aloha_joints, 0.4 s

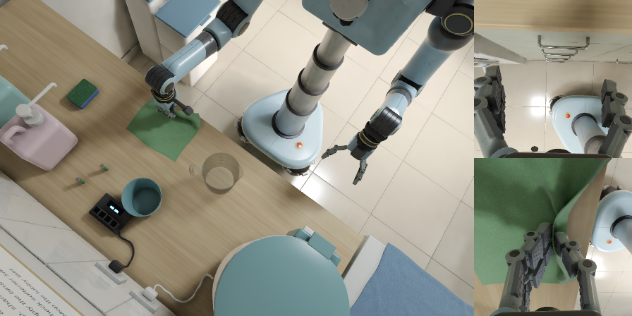R joints 36 10 62 8 -100 82, 555 -326 932, -3 1 -100, -100 -7 3, 2. L joints -8 8 131 6 -95 5, 393 261 1007, 47 0 -88, -1 -100 0, 104. Torso joints 600. Camera 860 88 2027, -27 -11 -96, -59 80 8
[-0.133, 0.135, 2.293, 0.112, -1.662, 0.081, 1.00, 0.633, 0.166, 1.078, 0.138, -1.738, 1.424, 0.02, 0.600]

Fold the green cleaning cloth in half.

[-0.133, 0.134, 2.294, 0.111, -1.662, 0.081, 1.00, 0.737, 0.149, 0.900, 0.135, -1.554, 1.410, 0.00, 0.600]
